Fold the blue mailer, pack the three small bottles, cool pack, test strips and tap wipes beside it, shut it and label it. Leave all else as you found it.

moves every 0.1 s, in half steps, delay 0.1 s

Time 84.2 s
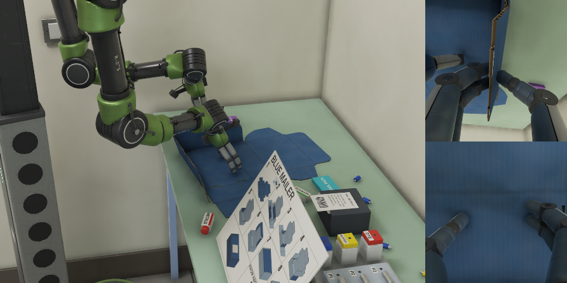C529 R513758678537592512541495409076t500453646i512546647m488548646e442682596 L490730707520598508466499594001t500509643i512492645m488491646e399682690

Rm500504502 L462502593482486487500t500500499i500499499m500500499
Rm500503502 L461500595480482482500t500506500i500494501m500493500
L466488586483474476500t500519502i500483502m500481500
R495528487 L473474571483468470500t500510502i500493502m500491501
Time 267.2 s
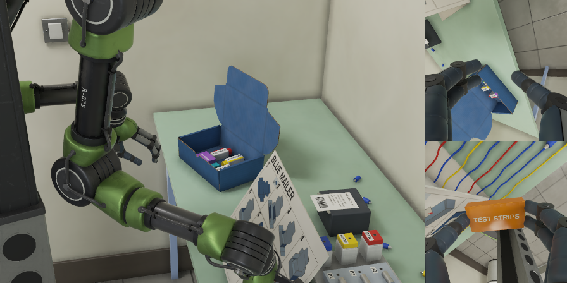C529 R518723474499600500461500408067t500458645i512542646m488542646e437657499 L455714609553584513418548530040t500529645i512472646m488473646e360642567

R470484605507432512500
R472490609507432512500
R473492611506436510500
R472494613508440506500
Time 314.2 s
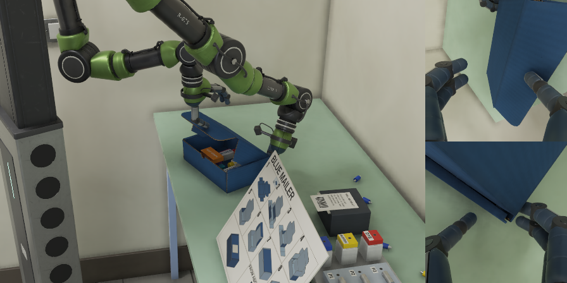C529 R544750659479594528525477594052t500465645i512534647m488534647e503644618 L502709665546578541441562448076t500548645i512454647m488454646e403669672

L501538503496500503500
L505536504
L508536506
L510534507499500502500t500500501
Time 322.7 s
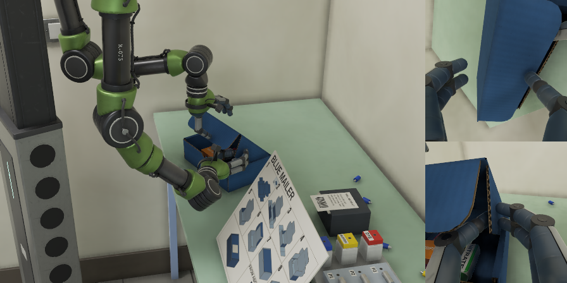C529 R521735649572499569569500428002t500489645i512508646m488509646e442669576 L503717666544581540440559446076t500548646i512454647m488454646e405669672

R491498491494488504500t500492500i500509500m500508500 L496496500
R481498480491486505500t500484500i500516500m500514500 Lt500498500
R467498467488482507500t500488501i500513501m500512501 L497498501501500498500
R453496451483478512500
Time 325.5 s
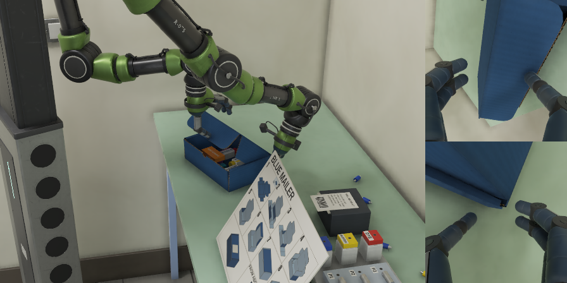C529 R548749662483590540535468588051t500465645i512534647m488534647e501647614 L503717666544580541441560446076t500547646i512454647m488454646e404669672

Lt500500499
hold
hold
hold
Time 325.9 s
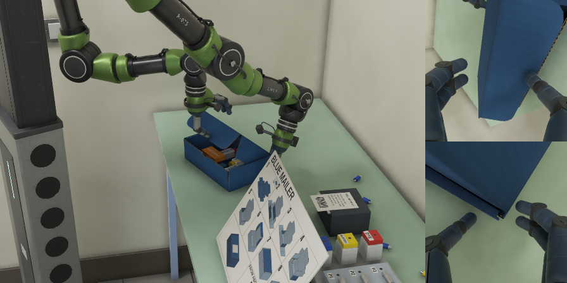C529 R547750663484592536529470591052t500465645i512534647m488534647e502645617 L503716666544580541441560446076t500547645i512454647m488454646e404669672

hold
Lt500500501
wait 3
R492498494496496500500 Lt500499500
R486500491493492501500 L500502500500500500500t500496500i500503500m500503500
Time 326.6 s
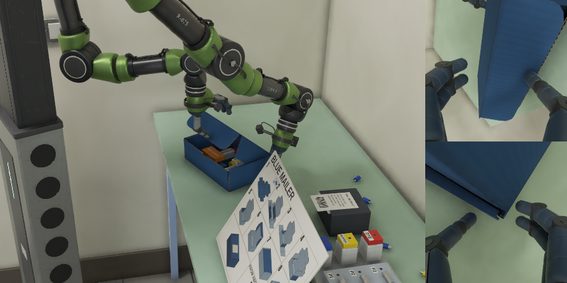C529 R547750663484592536529470591052t500465645i512534647m488534647e502645617 L503716666544580541441560446076t500548646i512454647m488454646e404669672

R483498490490492502500 L503514504496500503500t500495500i500504500m500504500
R485496490491492505500 L507526508493500505500t500487499i500510500m500510500
R488496492494496504500 L510536511489500508500t500479497i500517498m500517498
L511536510487502509500t500476495i500520497m500520497
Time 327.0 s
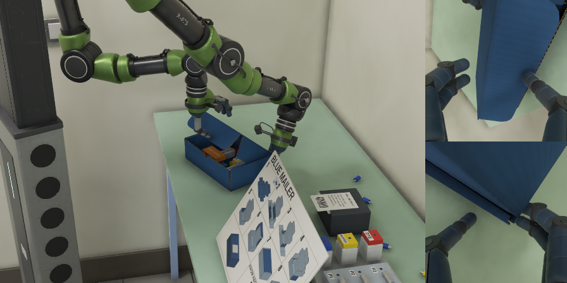C529 R545750662482593531525474593052t500465645i512535647m488534647e503643619 L504719667542582539439557445062t500540645i512461646m488461646e406669672

R493498497497500501500 L509536509485502508500t500479495i500517497m500517497
Ri500498499 L508534506485502504500t500506503i500496502m500496502
Ri500497499 L503532504487502500500t500513505m500491503
Ri500496499 L496532500489502499500t500516504i500490502m500489502
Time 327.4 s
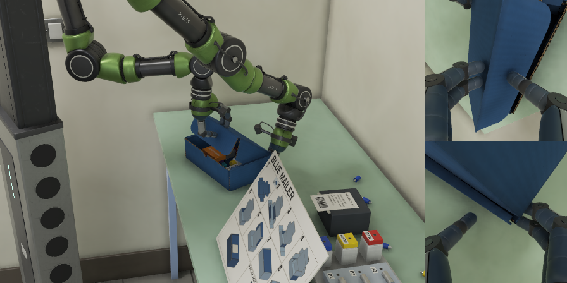C529 R545750662481594529525476594053t500465645i512536647m488534647e503643619 L505725668539587531436550441037t500527644i512473646m488472646e408669672

L491528496495502497500t500510501m500496500
Ri500495500 L492528494m500499500
L492526494501502494500t500501500
L494524495t500501500i500501500m500501500
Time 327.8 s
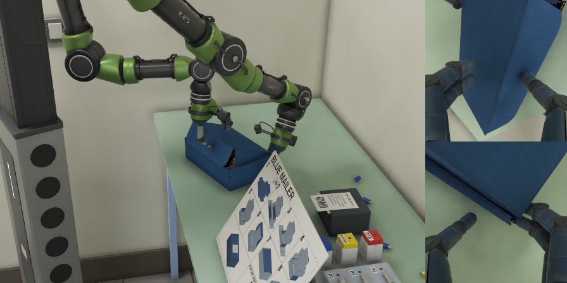C529 R545750662481594529525476594053t500465645i512536647m488534647e503643620 L504730667540587528436548440058t500541646i512466647m488466647e406669672

R493498497i500495499 L495524496503500495500t500494499i500505499m500504499
L497522496t500493499
Ri500495499 L497520496504500497500
L500516500t500496501i500496501m500497501
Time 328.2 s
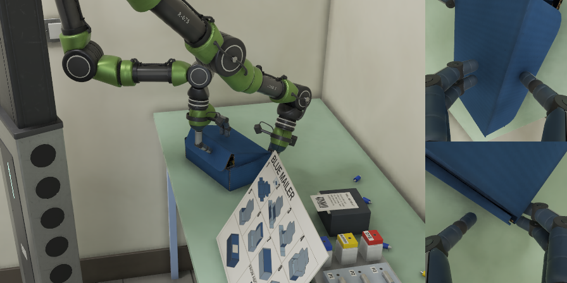C529 R545750662481594529526476594053t500465645i512535647m488534647e503643619 L503733667541587529437550441052t500539645i512470646m488469646e405669672

R495498497i500494499 L502514501t500497501m500496501
Lt500497501i500495501
Ri500493499 Lt500496500
R495498497500498500500 Lt500495500
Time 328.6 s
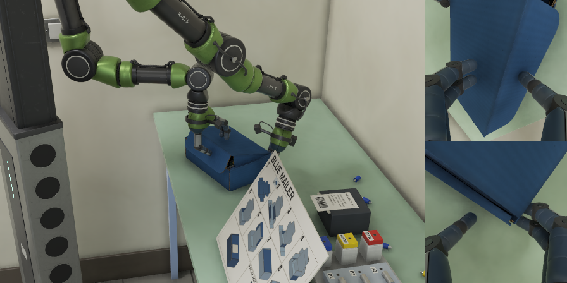C529 R545750662481594529526476594053t500465645i512536647m488534647e503643619 L503735666541587529436550441055t500538645i512466647m488466647e405669672

Ri500493499
Ri500492499
Lt500494501
L500496500504498497500t500498501i500496500m500496500
L494484499510498498500
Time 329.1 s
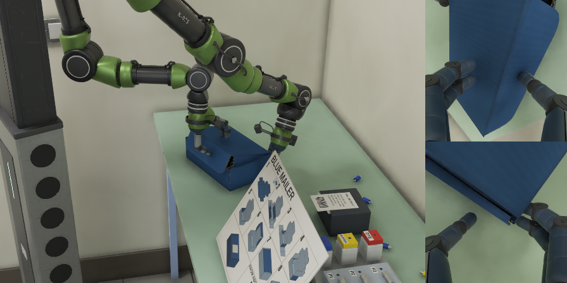C529 R545750662482594529526476594052t500465645i512535647m488534647e503644619 L503735666541587529436550441055t500538646i512465647m488465647e405669672

L494468499514498498500t500503500i500493500m500493500
L496450498518498495500t500503500
Ri500495499 L500436500517496493500t500507500i500493500m500493500
Ri500496499 L504426502516496490500t500507500m500494500
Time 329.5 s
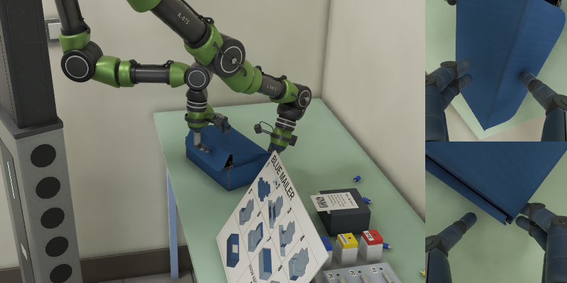C529 R545750662481594529525476594050t500465645i512531646m488534647e502644619 L502730666542584535437554444066t500542646i512459647m488459647e404669672

Ri500498499 L503422504514498489500t500506499i500496500m500496500
L501424503512498488500
Ri500501500 L496430500510500489500
L493438497506500492500
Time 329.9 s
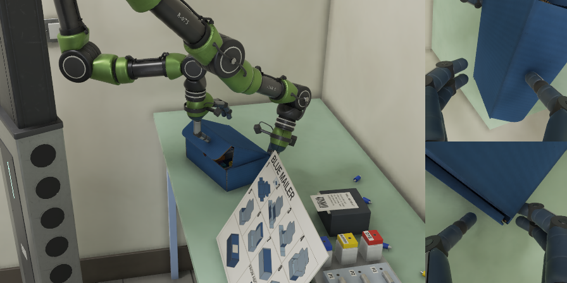C529 R545750661481594529525476594050t500465645i512529646m488534647e502644619 L503719667545579541441561448077t500549645i512455647m488454647e403669672

Ri500502501 L489452495505500494500t500499500
Ri500503501 L486468491t500498500
Ri500503501 L488482492504500497500
hold
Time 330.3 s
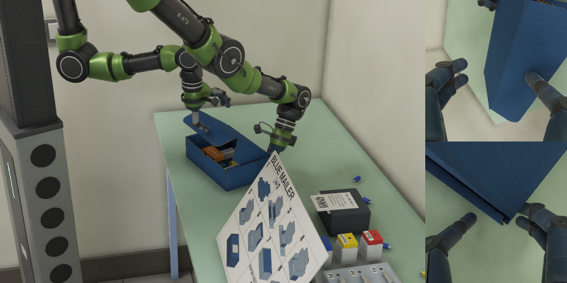C529 R545750661481594529525476594051t500465645i512532646m488534647e502644619 L502710666548576543443565450077t500548645i512454647m488454647e401669672

Ri500502500
hold
hold
R494498495499504502500 L489514499498504504500
R494498490498508504500 L481530498497506507500
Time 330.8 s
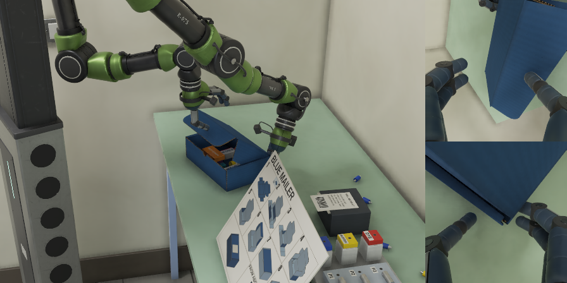C529 R545750661481594529525476594052t500465645i512534647m488534647e502644619 L501710666549575544443566450076t500547645i512454647m488454647e401669672

R492498489497510505500 L485540499494508508500
R493496492498508504500 L495542502493506505500
R495496497 L505542507493504505500
L513542511t500499500
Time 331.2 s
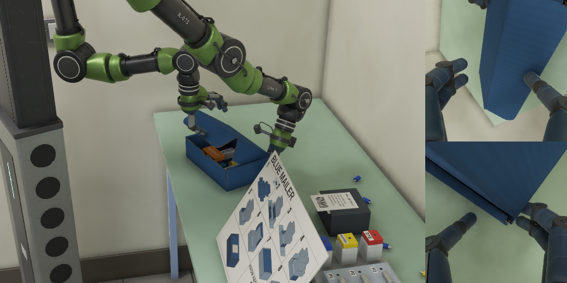C529 R544750660480594529530478593052t500465645i512534647m488534647e503644618 L500716666547579540439562450075t500547645i512454647m488454647e400670672

L518540513496500505500t500495500i500503500m500503500
L522538515496500505500t500490500i500506500m500507500
Ri500499500 L525532517t500482498i500513499m500514499
L525526517496500503500t500480497i500515498m500515498
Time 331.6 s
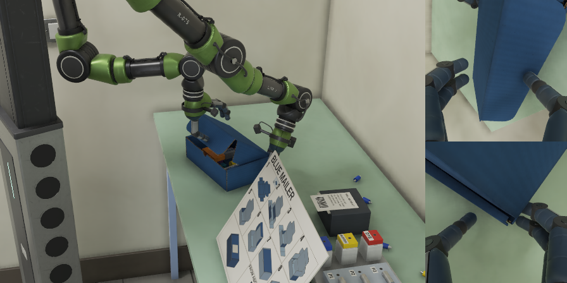C529 R544750660480594529530478593052t500465645i512535647m488534647e503644619 L503722668545581537437559449066t500542645i512458647m488459647e404669672

L526520515t500503501i500499500m500498500
L524514514496500503500t500511502
Ri500497500 L519512511t500514502
L514508509498500504500t500508500
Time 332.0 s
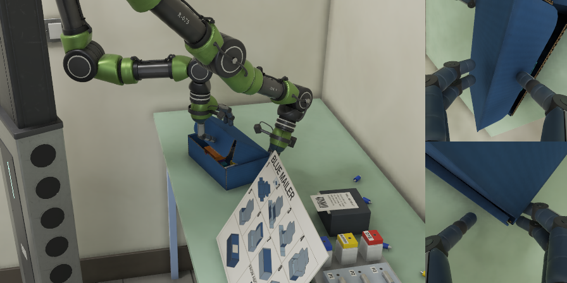C529 R544750660480594529531478593053t500465645i512536647m488534647e503644619 L507726670543583536436556448063t500542646i512461647m488461647e408669672

L509506504t500503500
Ri500496499
Lt500497500
Lt500495500
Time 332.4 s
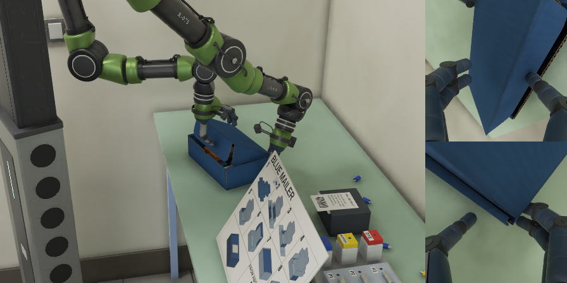C529 R544750660480594529531478593053t500465645i512535647m488534647e503644619 L508727671542584535435555448072t500549645i512460647m488459647e410668672

Ri500496499 Lt500494500
Lt500493500
Ri500495500 L503500499t500492501
L504504502t500492501
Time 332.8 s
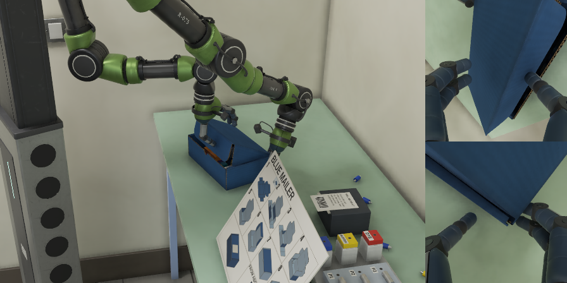C529 R544750660481594529531478593053t500465645i512535646m488534647e503644619 L508727671542584535435555448070t500547645i512460647m488459647e410668672

L505510503t500492500
Ri500495499 L505514503
L505518503
L505520503t500496500
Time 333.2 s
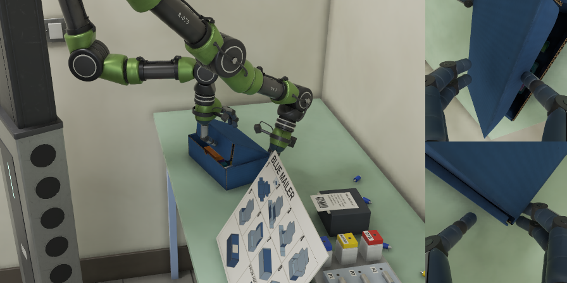C529 R544750660481594529531478593052t500465645i512535647m488534647e503644619 L508729671542584535435555448065t500541645i512460647m488459647e410668672

Ri500494499 L504520502
L504518502
L502514501
Lt500498501
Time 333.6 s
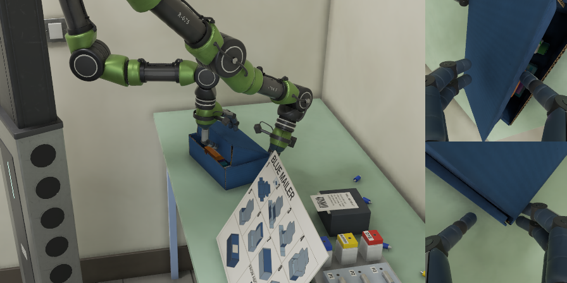C529 R544750660481594529531478593052t500465645i512534646m488534647e503644619 L509732671542584535435555448064t500540645i512460647m488459647e411668672

hold
Lt500499500
L500500500t500499500
Ri500496500
Lt500499500
L498500499499500497500i500504500m500504500
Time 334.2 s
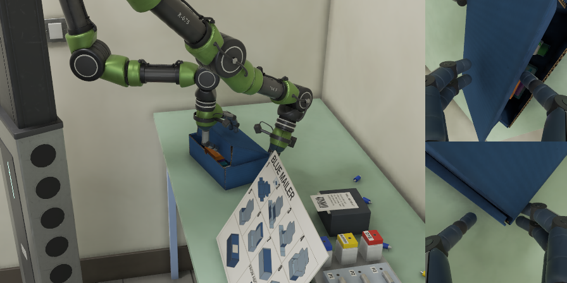C529 R544750660480594529531478593052t500465645i512533647m488534647e503644619 L509733671542584535435555448064t500541646i512460647m488459647e411668672

L495504496495506496500t500496500i500503500m500503500
L492508494491512496500t500493499i500504499m500504499
Ri500497499 L487510494491514496500t500493499i500504499m500504499
L484508492491512496500t500493499i500504500m500504500
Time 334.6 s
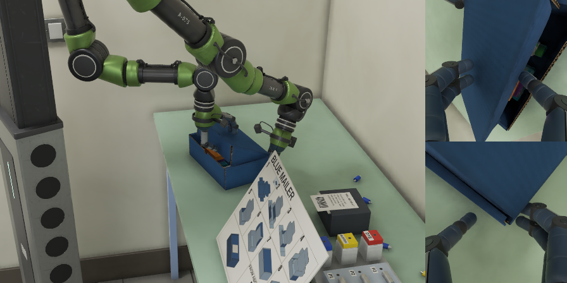C529 R544750660480594529531478593052t500465645i512533647m488534647e503644619 L508734670545584530433554449056t500537645i512464646m488463646e409669672

L481506493491506496500t500494500i500504500m500504500
R495498497500500500500i500498500 L479506492492504498500t500495500i500504500m500504500
R495498497 L479506492492502503500i500504500m500507500
L478506490492500507500
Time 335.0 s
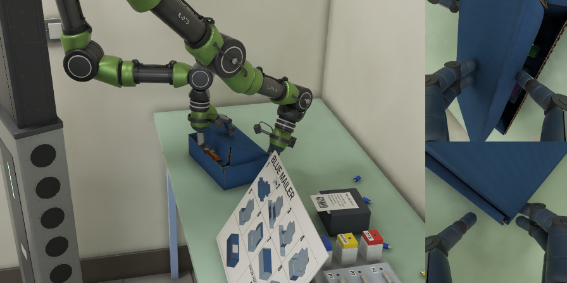C529 R544750660480594529531478593051t500465645i512532646m488534647e503644618 L506735669546585525432552449053t500534645i512466646m488463647e405669673

Ri500501500 L478506490490500511500m500508499
Ri500502500 L478506490489500513500
L479508492488502516500
Ri500502500 L481512493489504519500m500505500
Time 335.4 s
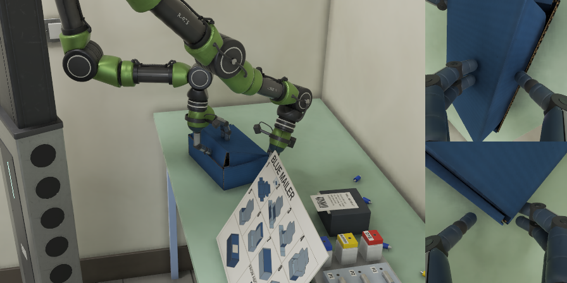C529 R544750660480594529531478593051t500465645i512533646m488534647e503644618 L502736668541589520429545446048t500532645i512468646m488465646e406669673

L479516492491504518500t500501500i500499500m500501500
R500498500 L478518490494506517500i500499500m500499500
R512494503502504496500 L477522489497506512500t500504500i500498500m500498500
R523486509505508494500 L479528488498506508500t500502500m500501500
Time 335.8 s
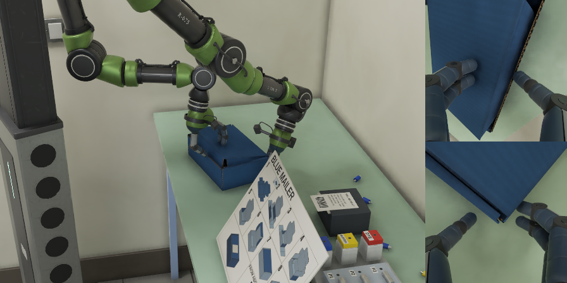C529 R545750661481594529531478592052t500465645i512534646m488534647e504643619 L499739666533593515423536447052t500533645i512466647m488463647e408669673

R532460513504508500500 L482532491500506504500t500502500i500499500m500499500
R532434513505504509500 L487530494t500507500i500494500m500495500
R524430509500500513500 L493526497502504501500t500516501i500484500m500485500
R512446503498498513500 L496522498i500482499m500483499
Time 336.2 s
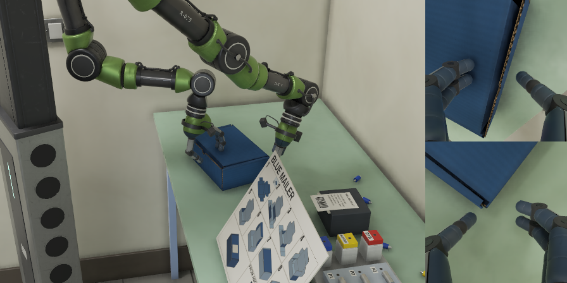C529 R550743663479593532534477591052t500465645i512534646m488534647e507640619 L497744665532594515421535449066t500541645i512459647m488457647e408669673

R502466501497498507500 L498516499t500510500i500484499m500485499
R496482498495498502500 L498512499i500489499m500491499
L497508501
R494496499496498498500 Li500498500m500499500
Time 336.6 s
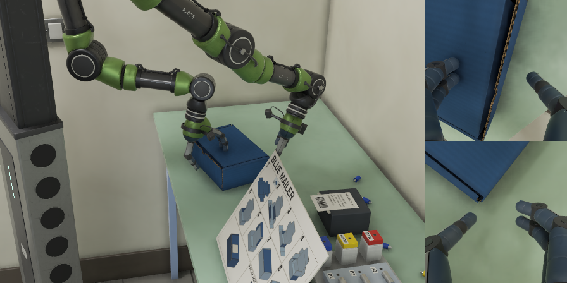C529 R550739663476593530534479592052t500465645i512534646m488534647e508638620 L497746665532594515421535450091t500550645i512443646m488442646e408669673

Li500501500m500501501
R496498498498500499500 Li500503500m500503501
Li500505501m500505501
R498496499 Li500506501m500506501
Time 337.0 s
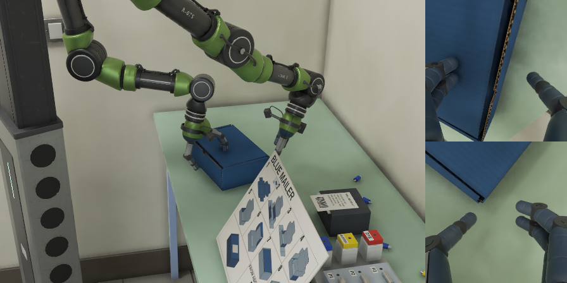C529 R550739663477593528534480592052t500465645i512534646m488534647e508638621 L497746665532594515421535450091t500551645i512444646m488442646e408669673

Li500506501m500507501
R496496498 Li500507501m500507501
Li500507501m500508501
Li500507501
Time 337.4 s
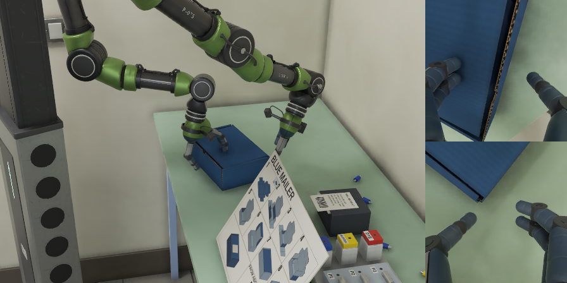C529 R550739663477593528534481592052t500465645i512534646m488534647e508638621 L497746665532593515421535450088t500551645i512447646m488445646e408669673

Li500507500m500508500
Li500507500
Li500507500m500507501
R495496497
Lm500506501
hold
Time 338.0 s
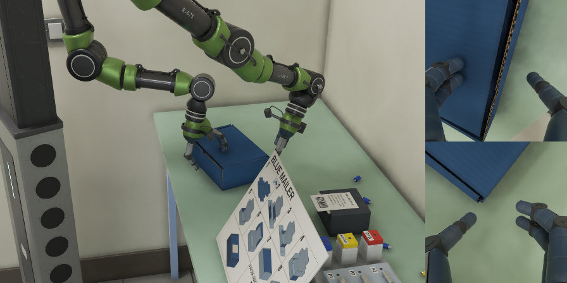C529 R550739663477593528534481592052t500465645i512534646m488534647e508639620 L497746665532593515421536450085t500551645i512450646m488447647e408669673

hold
Lm500507500
hold
Lm500507501
R502496486495508496500t500501500i500499500m500499500 L496492498496494503500i500505501
R512494461489522490500 L498472499489482504500
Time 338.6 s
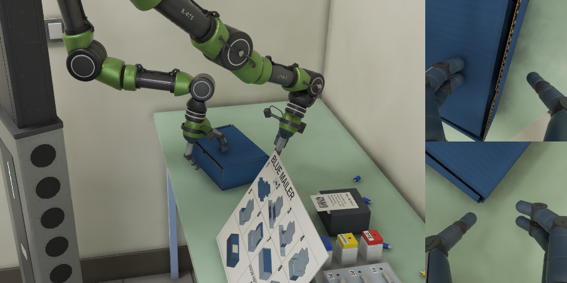C529 R550739662477593528534481592052t500465645i512534646m488534647e507640620 L497746665532593515421536450084t500551645i512451647m488448647e408669673

R521492437485538480500t500502500m500498500 L502454505484470506500t500495500i500507500m500506500
R524488418485548471500t500506499i500496500m500495499 L510444516480460506500i500503499m500504499
R520486408485554462500t500502500i500499500m500498500 L517448526479452508500t500489500i500505499m500509499
R515484399489558453500t500506499i500495500m500495499 L522454537477448507500t500495500i500505500m500505500
